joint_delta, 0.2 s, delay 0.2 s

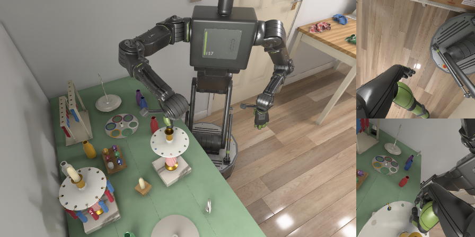R joints 97 26 -105 75 115 -109 -148, 462 -188 967, 7 0 -100, -95 -30 -6, 3, tips 18 33 107, 18 58 108, 7 45 63, -10 43 56, -21 42 51. L joints -32 31 -14 126 15 -103 33, 85 268 698, -78 7 -62, -62 -19 76, 96, tips 15 12 123, 21 -106 124, 4 -106 125, -13 -107 122, -28 -104 102. Torso joints 429. Base. Camera 1026 -65 1630, -68 -10 -73, -13 99 -1

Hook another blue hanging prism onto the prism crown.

R498500500501498502500497t499505496i500496498m500500501r500500500l500500501 B500500500
